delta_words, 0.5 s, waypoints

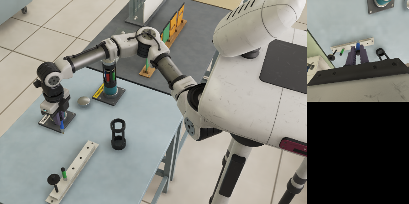R -299 998 854, 0 100 -1, 40 0 92, 13. Base. Camera 1205, 3 72 69, 100 -5 0

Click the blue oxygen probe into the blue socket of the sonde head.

R left 67 up 48 away 150 tipaway 0 close 13 B500500500
